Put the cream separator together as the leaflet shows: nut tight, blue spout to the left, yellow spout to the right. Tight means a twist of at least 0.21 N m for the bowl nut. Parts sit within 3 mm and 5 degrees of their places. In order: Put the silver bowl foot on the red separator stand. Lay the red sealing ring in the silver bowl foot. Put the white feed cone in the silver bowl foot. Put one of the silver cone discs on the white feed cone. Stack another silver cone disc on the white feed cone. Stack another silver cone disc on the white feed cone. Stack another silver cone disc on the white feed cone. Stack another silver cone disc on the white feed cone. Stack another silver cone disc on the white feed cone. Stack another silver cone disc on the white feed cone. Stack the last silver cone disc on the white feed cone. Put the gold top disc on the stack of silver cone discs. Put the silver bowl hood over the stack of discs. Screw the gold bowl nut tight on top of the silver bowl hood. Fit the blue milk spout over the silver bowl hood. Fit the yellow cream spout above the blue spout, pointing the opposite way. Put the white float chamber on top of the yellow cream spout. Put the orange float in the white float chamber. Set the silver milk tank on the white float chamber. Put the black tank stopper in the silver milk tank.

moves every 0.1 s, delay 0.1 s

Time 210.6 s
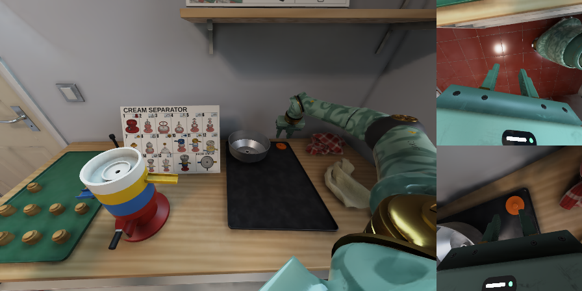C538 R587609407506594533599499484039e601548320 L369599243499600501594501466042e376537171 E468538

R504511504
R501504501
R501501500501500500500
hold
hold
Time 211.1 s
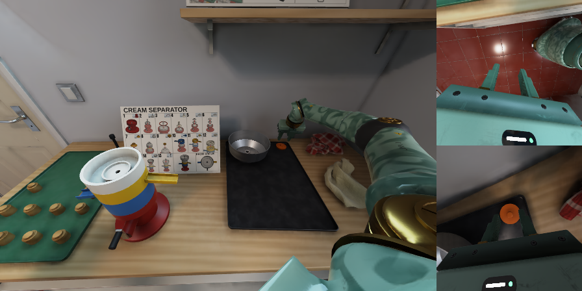C538 R590615410506594534599499484039e599550322 L369599243499600500594501466042e376537172 E468538

R500503500
R499508500
R499514500
R500518500
R500515499
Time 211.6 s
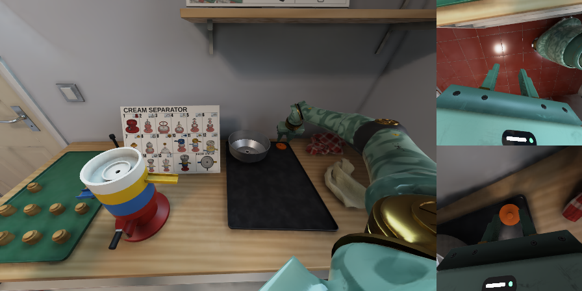C538 R590618410506594534599499484039e598552322 L369599243499600500594501466042e376537172 E468538

R500509499
R500504499
R500501500
hold
R500500500500500500470
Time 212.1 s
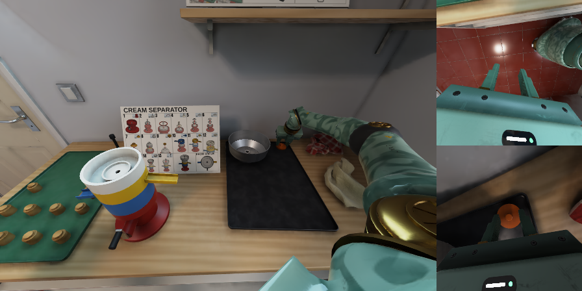C538 R590623410506594534599499484039e597554323 L369599243499600500594501466042e376537172 E468538

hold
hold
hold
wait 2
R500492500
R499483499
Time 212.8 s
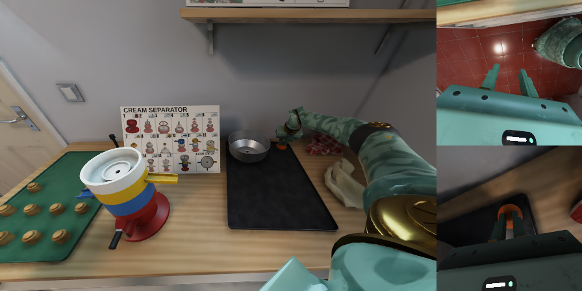C538 R590623410506594534599499484014e597554323 L369599243499600500594501466042e376537172 E468538

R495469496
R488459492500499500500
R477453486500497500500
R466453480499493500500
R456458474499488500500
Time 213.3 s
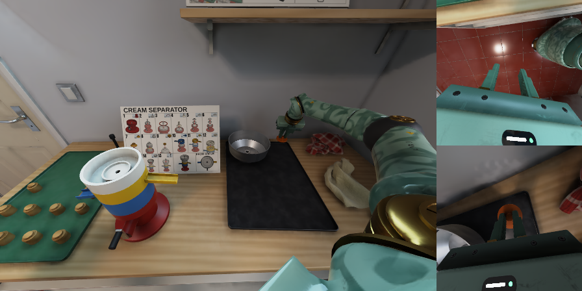C538 R584606407506594535599499486015e602547320 L369599243499600500594501466042e376537172 E468538

R450463471499484500504e507489494
R447467468499482500500e503488498
R444471466499481501500e499492501
R443475465499480501500
R443477465499480500500
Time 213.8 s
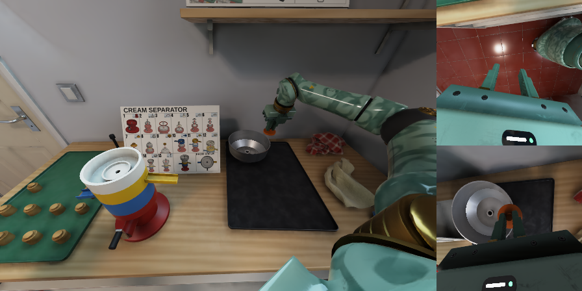C538 R558586391496594535599499515014e605542317 L369599243499600500594501466042e376537172 E468538

R442477466499480500500
R442479465499480500500
R443480465500480501500
R443481464500480501500
R443482464499480500500
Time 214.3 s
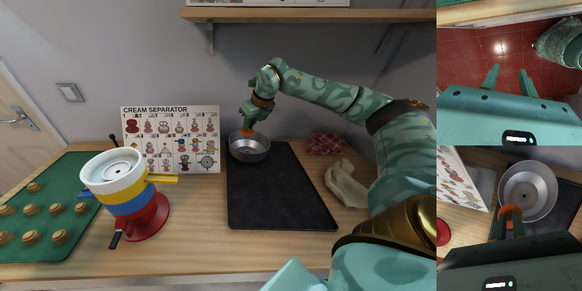C538 R527575373484594531587498549014e598539323 L369599243499600500594501466042e376537172 E468538

R443482464499480500500e466488518
R442484463499480500500e463487517
R442485463500480501500e458489516
R441485462500480501500e456489514
R441485462500480501500
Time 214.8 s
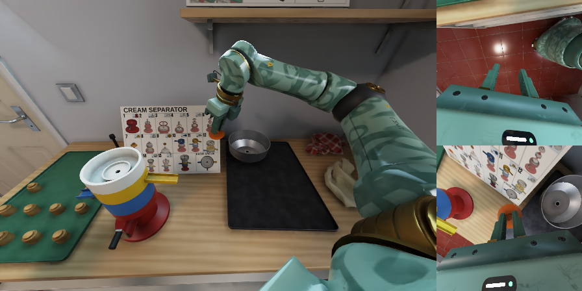C538 R496566354475594523564498577014e579533332 L369599243499600500594501466042e376537172 E468538

R441486462500480501500
R442487461499480501500
R442488461499483501500
R442489462500486501500
R443491463500491501500
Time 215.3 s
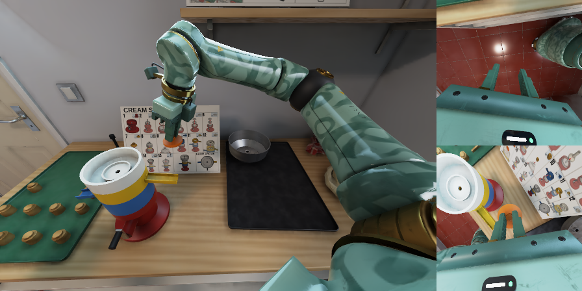C538 R465559334468594512533499594014e551527336 L369599243499600500594501466042e376537172 E468538

R445493464500496501500
R453496470
R463501477500499501500
R477508486
R488514493
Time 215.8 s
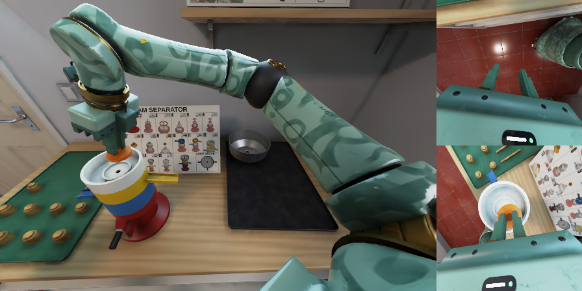C538 R438556317467594509524499597014e524523329 L369599243499600500594501466042e376537172 E468538

R496517498
R499516499
R500510499
hold
hold
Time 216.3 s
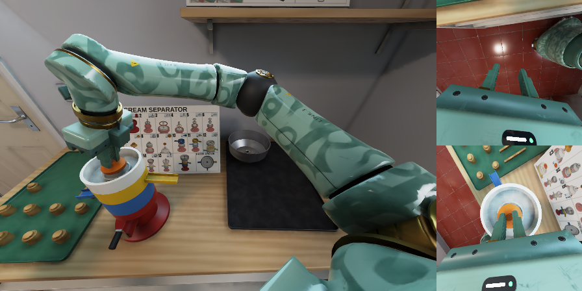C538 R435564315467594509524499597014e521527329 L369599243499600500594501466042e376537172 E468538

R501499500
hold
hold
R500504500
R500509501
R500510501
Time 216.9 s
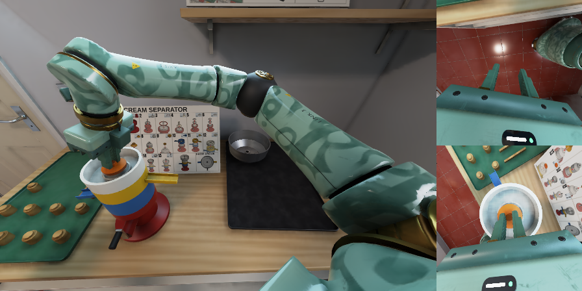C538 R435565315467594509524499597014e521527329 L369599243499600500594501466042e376537172 E468538

R501508501
R501504500
hold
hold
R500500499500500500516
hold
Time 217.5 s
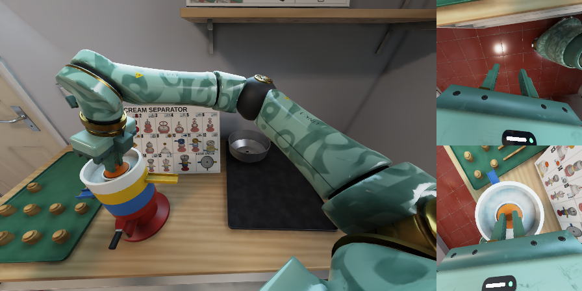C538 R435568316467594509524499597014e522530329 L369599243499600500594501466042e376537172 E468538

hold
hold
R501495500
R501487500
R502481501
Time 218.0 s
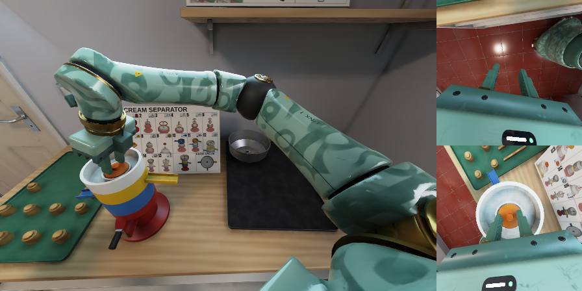C538 R435566316467594509524499597030e522528329 L369599243499600500594501466042e376537171 E468538

R504478501
R512482507
R524488515
R539495524500501499500
R551500531499503497500e547505514
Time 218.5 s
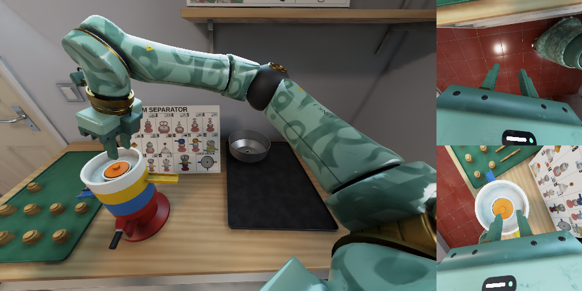C538 R445558322467594509525499597030e532524332 L369599243500600501594501466042e376537172 E468538

R558505535499504495500
R560509536498504494500
R561511536498504493518
R560512536498505493500
R559513537498505493500
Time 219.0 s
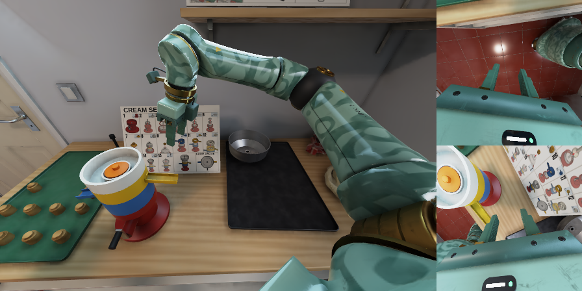C538 R477563341477597509532499595048e559527335 L369599243499600501594501466042e376537171 E468538

R559517538498505493500
R558520538498505493500
R556522538498505493500
R554525538498505493500
R553529538497505493500
